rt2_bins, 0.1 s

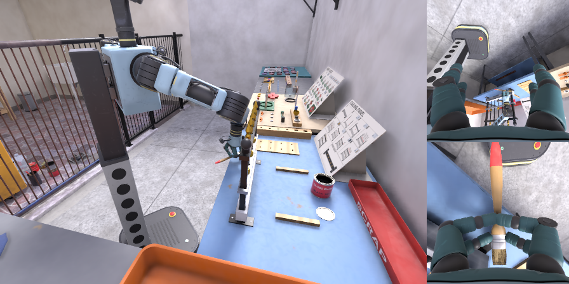R 431 -175 27, -11 1 -99, 6 100 1, 0, tips 19 -6 106, 19 4 104, -19 18 108, -19 -16 108. L 340 439 303, 1 -38 -92, 100 3 0, 112, tips 18 66 131, 19 -66 131, -19 -66 131, -19 66 131. Base. Camera -113 -924 618, 44 77 -47, 86 -51 -3

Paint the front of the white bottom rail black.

0 129 129 128 127 129 133 255 128 128 128 128 128 128 128 128 128 128 128 128 128 128 128 128 128 128 0 128 128 128 128 128 128 128 128 128 128 128 128 128 128 128
